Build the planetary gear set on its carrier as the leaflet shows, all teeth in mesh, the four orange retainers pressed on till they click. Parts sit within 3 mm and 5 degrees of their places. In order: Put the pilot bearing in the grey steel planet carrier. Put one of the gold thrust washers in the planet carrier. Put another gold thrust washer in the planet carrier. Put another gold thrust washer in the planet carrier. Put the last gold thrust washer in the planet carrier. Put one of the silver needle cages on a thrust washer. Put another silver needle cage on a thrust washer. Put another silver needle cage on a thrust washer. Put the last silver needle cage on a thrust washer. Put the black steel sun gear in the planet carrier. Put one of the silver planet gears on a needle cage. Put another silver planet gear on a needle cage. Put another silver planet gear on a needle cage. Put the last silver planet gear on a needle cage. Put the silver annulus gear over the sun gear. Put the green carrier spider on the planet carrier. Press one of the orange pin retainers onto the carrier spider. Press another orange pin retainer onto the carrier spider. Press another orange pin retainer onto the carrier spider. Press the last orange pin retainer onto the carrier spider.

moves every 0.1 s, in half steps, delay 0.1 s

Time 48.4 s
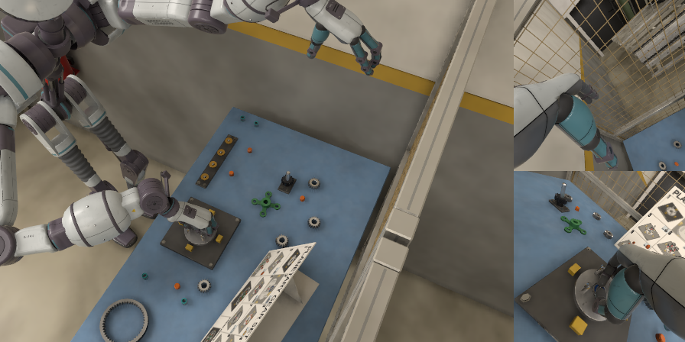C557 R449853423500600500597500476000t524545633i527571634m509555592e315804388 L546694453515598510410509543119t521514652i530370654m506370654e465717530

hold
R500490500i499501501
R500476500i499502502
R502452500i500501501
R500438506500498500500
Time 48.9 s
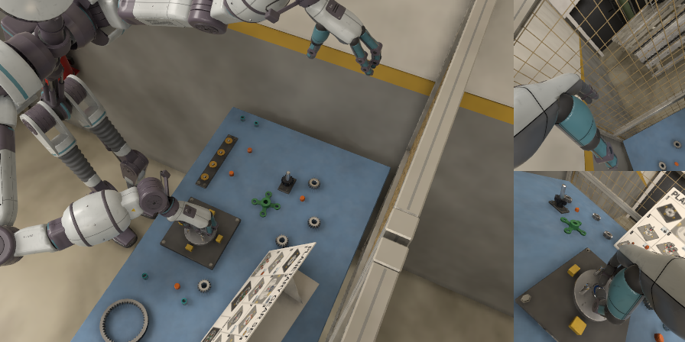C557 R449851423500600500597500476000t524545633i527572636m509554593e315804388 L546694453515598510410509543119t521514652i530370654m506370654e465717530

R504438536500494500500
R507454568500492502500t500498500i500501499e538492500
R511476594502486502500t500495500i499505499e550504509
R513492602500484502500t500491501i499508500e552512515
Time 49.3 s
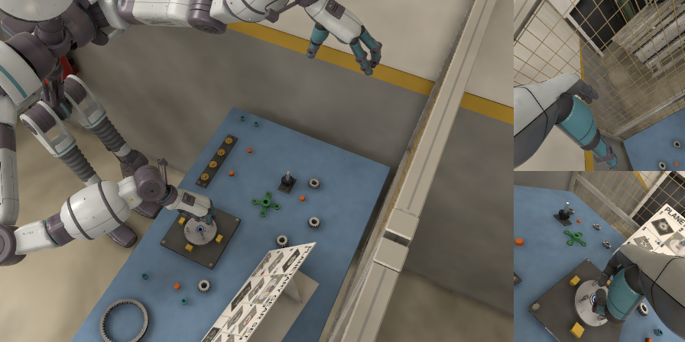C557 R450840429500600500598500479000t524544633i527573636m509554593e319801387 L545694453515598510410509543119t521514652i530370654m506370654e465717530

R513502606500482500500t500489502i499510500e554520521
R513504606500482500500t500489502i499510500e556522523
R509510606502482500500t500491500i499508500e554524525
R509514606502480500500t500495499i499505500
